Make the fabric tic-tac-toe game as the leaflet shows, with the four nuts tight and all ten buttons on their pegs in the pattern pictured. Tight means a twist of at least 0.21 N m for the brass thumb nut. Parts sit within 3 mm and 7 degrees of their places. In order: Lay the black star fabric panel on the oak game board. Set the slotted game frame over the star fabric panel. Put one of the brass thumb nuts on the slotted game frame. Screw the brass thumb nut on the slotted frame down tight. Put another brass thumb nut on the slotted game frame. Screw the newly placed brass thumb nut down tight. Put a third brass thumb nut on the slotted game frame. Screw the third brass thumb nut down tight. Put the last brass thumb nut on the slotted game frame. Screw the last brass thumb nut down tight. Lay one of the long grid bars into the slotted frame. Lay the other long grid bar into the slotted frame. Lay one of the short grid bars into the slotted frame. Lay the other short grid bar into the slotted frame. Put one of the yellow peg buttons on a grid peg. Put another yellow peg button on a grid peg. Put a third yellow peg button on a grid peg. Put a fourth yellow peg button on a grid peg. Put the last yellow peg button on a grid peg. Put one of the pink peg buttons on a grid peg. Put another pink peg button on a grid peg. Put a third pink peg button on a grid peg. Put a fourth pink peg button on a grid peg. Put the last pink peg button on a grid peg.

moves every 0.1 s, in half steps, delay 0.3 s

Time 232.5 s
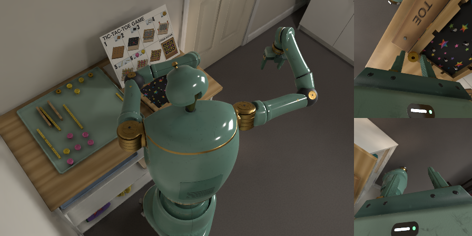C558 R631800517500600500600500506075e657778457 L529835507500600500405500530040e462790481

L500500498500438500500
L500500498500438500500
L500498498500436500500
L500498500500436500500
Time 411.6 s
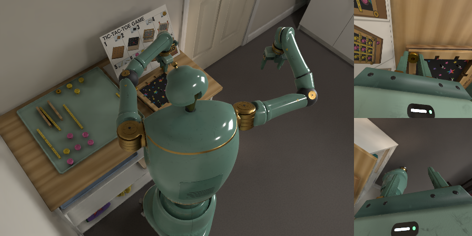C558 R631800517500600500600500506075e657778457 L496837540500600499553499415025e456788481

L500498498500582500500
L500498498500582500500
L500498500500582500500
L500498500500582500500
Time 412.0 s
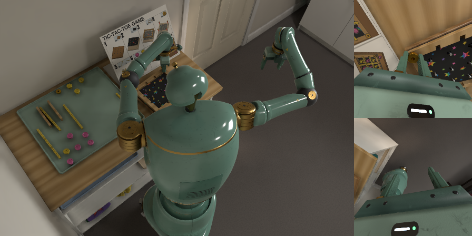C558 R631800517500600500600500506075e657778457 L496837540499600499505500400025e457790481

L500498500500580500500
L498498500500580500500
L498498500500582500500
L500498500500582500500
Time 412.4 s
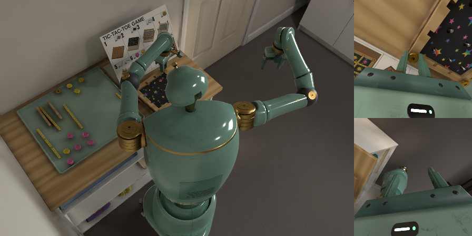C558 R631800517500600500600500506075e657778457 L496837540499600500447499415025e458792480

L500498500500582500500
L500498500500582500500
L500498498500582500500
L500498498500582500500
